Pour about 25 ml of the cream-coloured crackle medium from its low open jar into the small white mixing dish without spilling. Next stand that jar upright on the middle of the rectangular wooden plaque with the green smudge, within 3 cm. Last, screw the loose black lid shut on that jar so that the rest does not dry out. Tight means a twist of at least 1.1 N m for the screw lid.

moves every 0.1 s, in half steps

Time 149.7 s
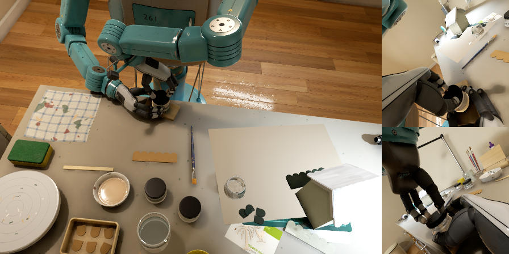C557 R487674386597521514516492402047t516516625i521577625m504578625e399671464 L487664388505600500400505500033t528472622i519423625m502425625e527603377

L498532490
L496532489499510502500
L495532487499512502500
Lt491484495i502519496
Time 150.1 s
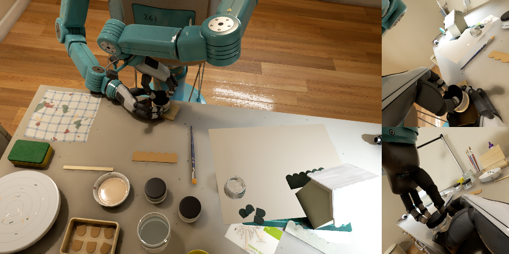C557 R487674386597521514516492402047t516517624i522578625m504579625e399671464 L487664387505600499400506504033t527472622i518423625m502425625e526603377

hold
Rt498526493m501488497
hold
hold
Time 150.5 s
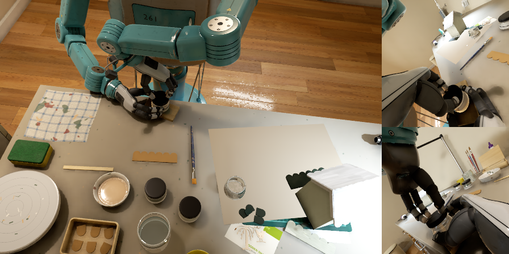C557 R486674386597521514516492402047t516517624i522578625m504579625e399671464 L487664387506600499400506505033t527472622i518423625m502425625e526603377

L499530493500510504500
R506500507 L497530492500514504500
R505500509 L497530492501516503500
L498530490503514503500
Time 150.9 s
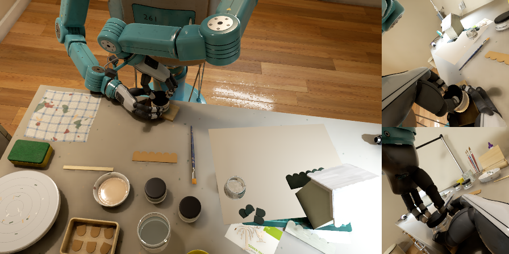C557 R486674386597521514516492402047t516518624i522579625m504580625e399671464 L487664387506600498401506509032t528471621i518423625m502425625e525603377

L498530490502512505500
L498530490500508504500
hold
hold
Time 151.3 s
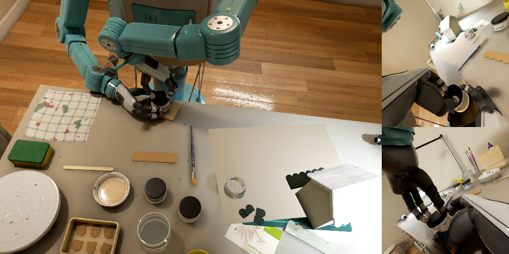C557 R486674386597521514516492402047t516518624i522579625m504580625e399671464 L487664387506600498401506512031t529471621i518423625m502426625e525602377

R507500510 L496530489500510504500
L496530489502514505500
R506500511 L496530489502516505500
L494530489500516504500
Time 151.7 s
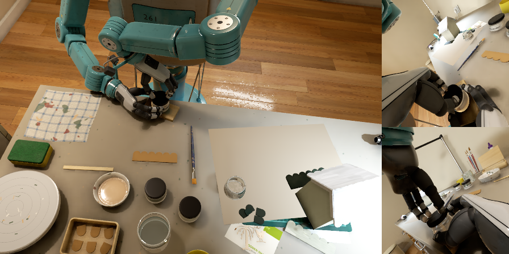C557 R486674386597521513515492401047t516518624i522580625m504581625e399671464 L487664387506600499401506516031t529470621i517423625m501426625e525602377

Rt498524494i499477496m501486498 L494530489500514504500
hold
hold
R508502512 L494530489499510506500
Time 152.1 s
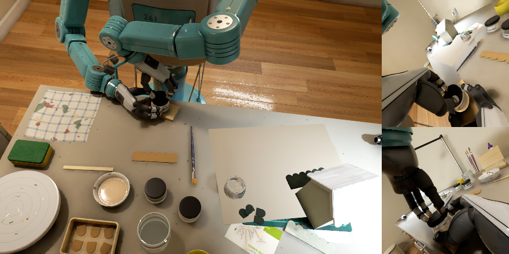C557 R486673386597521513515492401047t515519624i521580625m504581625e399671464 L487664387506600499402506519031t529470621i517422625m501425625e525602377

L494530489499514506500
L494530489499518506500
R509502513t502525493i500478496m500486497 L494530489499518506500
hold
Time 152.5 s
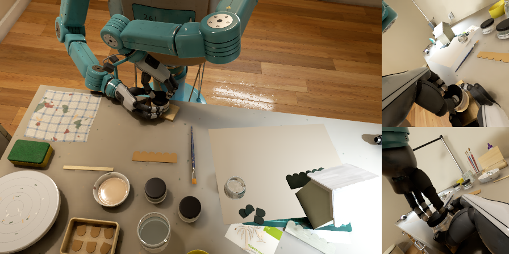C557 R486673386597521513515492401047t516520624i521581625m504582625e399671465 L487664387506600498403506525031t529470621i517422625m501425625e525601377

hold
hold
L494530489500512504500
R509502513 L494530489499516506500e505518498
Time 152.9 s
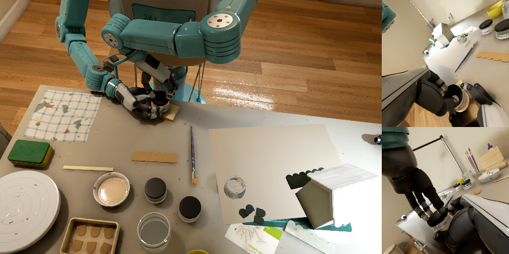C557 R486673386597521513515492401047t516520624i521581625m503582625e399671465 L487664387506600497404506527031t529470621i517422625m501426625e525601377

R511502514 L494530489499518506500e507520499
L492530488499516506500
L492530488499512506500t492490498
Lt497499501i503516498m502505499
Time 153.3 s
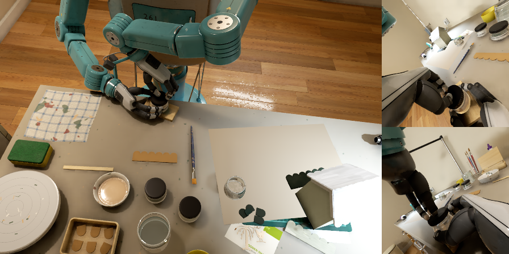C557 R486673386597521513515492401046t516521624i521582625m503583625e399670465 L488665387507600496406508533014t519457618i518427623m503430624e525602377

hold
hold
R517502515
R516502512 L493524490503502508500t498504501i502513498m501503499
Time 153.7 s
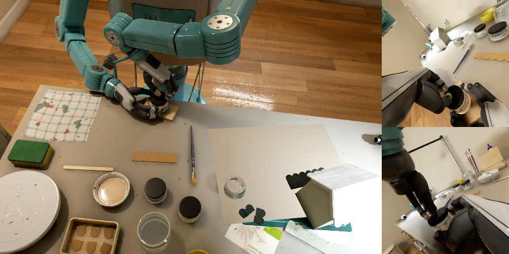C557 R485673386597521513515492402046t516521624i521582625m503583625e398670465 L488665387507600496406508534013t519456618i518427624m503430624e525602377

R516502508 L496518494503494508500t497512504i501507500m501500500
R514502504 L502510496501488507500t497521506i503500501m501496501e511498496
R513502501 L503502499501486507500t497525506i503497501m501495501e511490496
R510502498 L502496501502486505500t498526506i504496502m501495502
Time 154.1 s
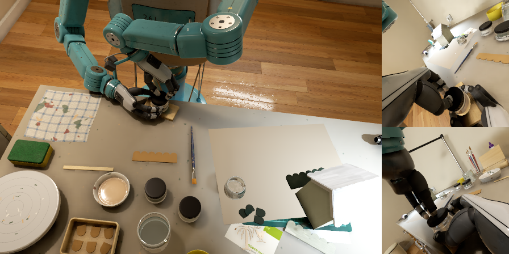C557 R486673386597521515517492402046t516519624i521580625m503581625e399671464 L488664387505600496404505526021t516463620i520427624m504427625e527601377

L501492503503488503500t498527504m500498500
Rt501526494i499481497m501489498 L499494502t498522502i501499500m500499500
L500498500502498501500t499510501
R501502498 Lt500496500i499500500
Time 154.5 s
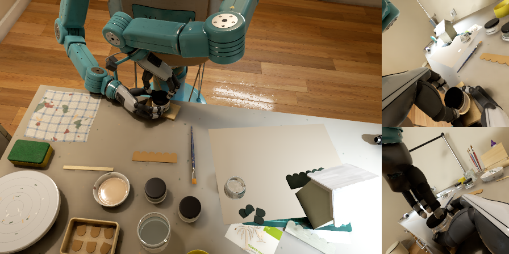C557 R487673386596521517518492402046t516517624i521578625m504579625e399671463 L488662387503600498402504521051t514491625i522424625m504425625e528600377

Rt501528493 Lt501491500
hold
hold
hold
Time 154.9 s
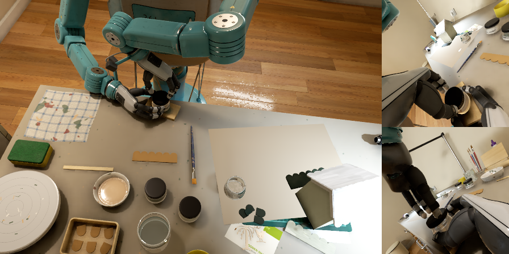C557 R487673386596521517519492402046t516517624i521578626m504579625e399671463 L488662387503600498402504521043t515483625i521424626m504425625e528600377

hold
hold
hold
L501502498500486500500t500505500i500495500m500494500
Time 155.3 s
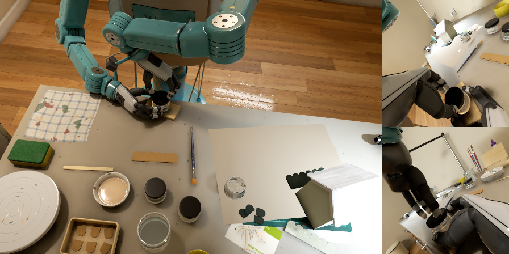C557 R487673386596521517519492402046t516517624i521578626m504579625e399671463 L488662387503600498402504521043t515482625i521424626m504425625e528600377

L499502497502472501500t500509500i500490500m500490500
L500502496502466501500
L502502496502466501500
L502502496503466499500
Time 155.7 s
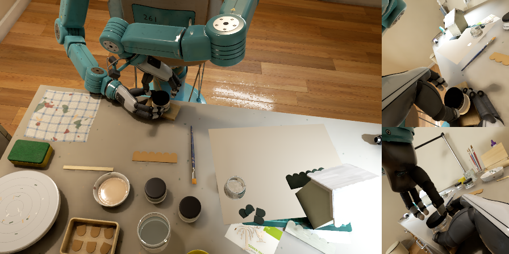C557 R487673386596521517519492402046t516517624i521578626m504579625e399671463 L488663387503600500400503499061t515490625i521415626m504415625e529602376

L501502498503466499500
L501502498502466501500
L501500498502468501500
L501500498502480501500
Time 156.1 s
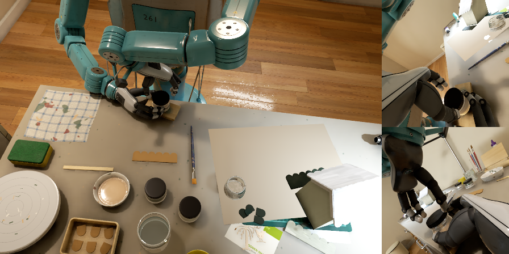C557 R487673386596521517519492402046t516517624i521578626m504579625e399671463 L489663386503600502403503474061t515491625i521415626m504415625e530604376

Rt502528493m500490498
hold
hold
L499504497
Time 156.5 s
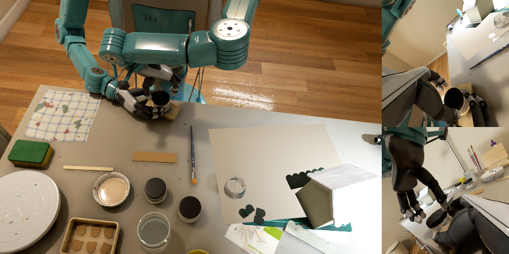C557 R487674386596521517519492402046t517517624i521578626m504579625e399671463 L489663386503600503404503471061t515491625i521415626m504415625e531604376

L498508495
L497510497
L498508499
hold
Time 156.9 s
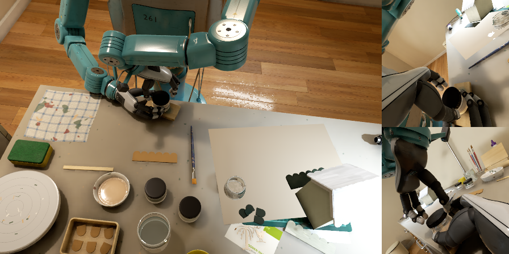C557 R487674386596521517519492402046t517517624i521578626m504579625e399671463 L488664385503600503404503472061t515491625i521415626m504415625e530605376

L500502500
hold
hold
Lt500495500i500504500m500505500
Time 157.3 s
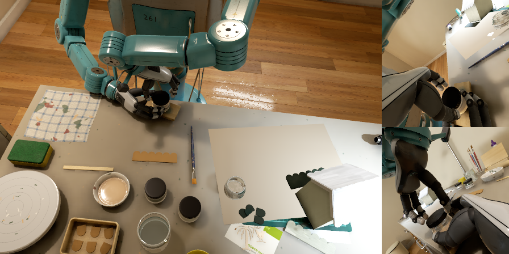C557 R487674386596521517519492402046t517517624i521578626m504579625e399671463 L488665385503600503404503472061t515491625i521415626m504415625e530605376

hold
Lt500495500i500504500m500505500
Lt500496500i500504500m500505500
Lt500496500i500505500m500505500
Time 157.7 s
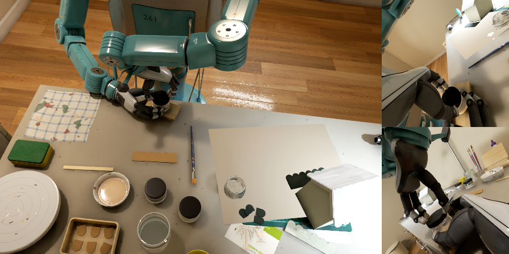C557 R487674386596521517519492402046t517517624i521578626m504579625e399671463 L488665385503600503404503472051t515486625i521419626m504421625e530605376

Lt500501500i500500499m500505500
Lt500491499i500505499m500502499
Lt501482497i500511499m500504499
Lt501488498i500507500m500502499
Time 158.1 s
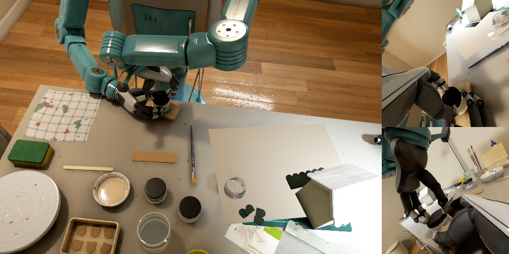C557 R487674386596521517519492402046t517517624i521578626m504579625e399671463 L488664385503600503404503472047t515484625i521421625m504422625e530605376

Lt500494499i500504500m500503500
hold
hold
hold
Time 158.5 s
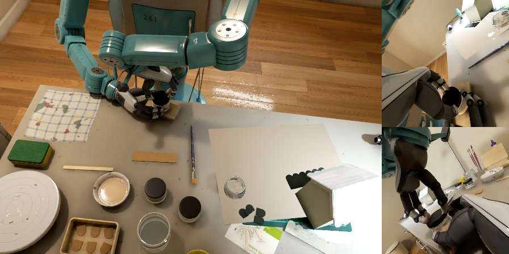C557 R487674386596521517519492402046t517517624i521578626m504579625e399671463 L488664385503600503404503472047t515484624i521421625m504423625e530605376

hold
hold
hold
L500500500
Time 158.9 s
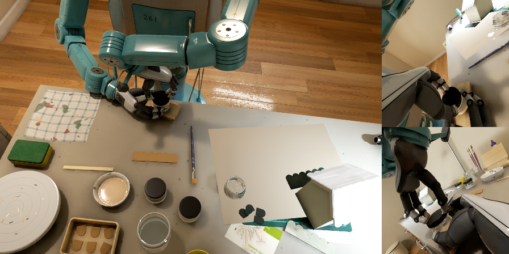C557 R487674386596521517519492402046t517517624i521578626m504579625e399671463 L488664385503600503404503472047t515484624i521421625m504423625e530605376

hold
L500500500
L500500500t500493499i500505499m501503499
hold
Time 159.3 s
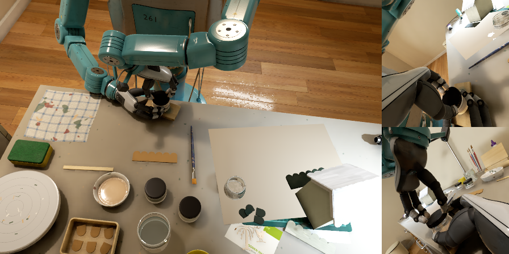C557 R487674386596521517519492402046t517517624i521578626m504579625e399671463 L488664385503600503404503472045t515483624i521423625m504424625e530604376

hold
hold
Lt500493499i500503500m500504499
Li500504500
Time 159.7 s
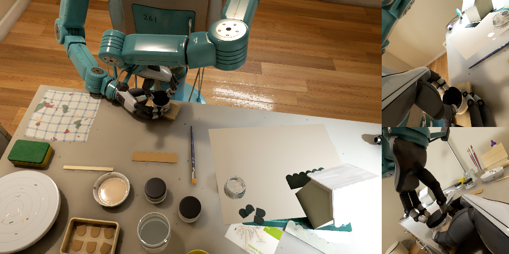C557 R487674386596521517518492402046t517517624i521578626m504579625e399671463 L488664386503600502404503472041t515481624i521425625m504424625e530604376

Lt501492499
Lt501492499i500505499m500505499
Lt501493499
Lt501492499i500506499
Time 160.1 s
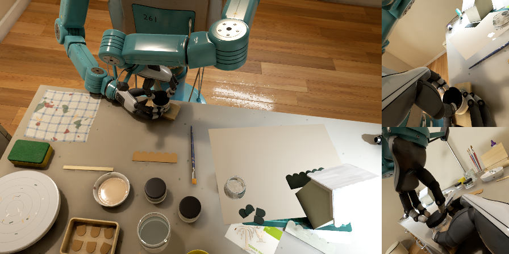C557 R487673386596521516518492402046t517517624i521578626m504579625e399671463 L488664386502600502404503472038t515478623i521426625m504425625e530604376

L500506500t501490499m500505499
L500510500
L501514498t501488498i499508499m500506499
L501520498
